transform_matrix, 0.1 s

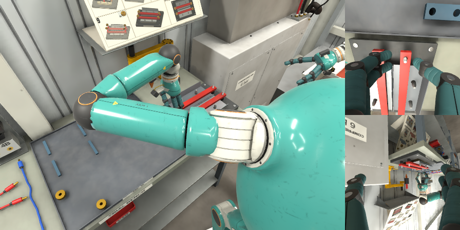R 398 -284 151, 26 79 -56, -95 31 0, 126, tips 0 -75 146, 12 74 147, -12 74 147. L 409 269 90, -2 -1 -100, 93 37 -2, 36, tips 0 27 145, 12 -26 147, -12 -26 147. Base. Camera -146 431 683, 64 -20 -74, -29 -96 0
right matrix: -0.173 -0.950 0.259 0.398 -0.527 0.312 0.790 -0.284 -0.832 0.000 -0.555 0.151; gripper: 0.126; thumb: 0.000 -0.075 0.146; index: 0.012 0.074 0.147; middle: -0.012 0.074 0.147
left matrix: -0.373 0.928 -0.015 0.409 0.928 0.373 -0.008 0.269 -0.002 -0.017 -1.000 0.090; gripper: 0.036; thumb: 0.000 0.027 0.145; index: 0.012 -0.026 0.147; middle: -0.012 -0.026 0.147
base: 0.000 0.000 0.000

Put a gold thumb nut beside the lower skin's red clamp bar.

right matrix: -0.175 -0.950 0.257 0.398 -0.528 0.311 0.790 -0.284 -0.831 0.003 -0.556 0.151
left matrix: -0.373 0.928 -0.015 0.411 0.928 0.373 -0.006 0.303 0.000 -0.016 -1.000 0.087; middle: -0.012 -0.025 0.147
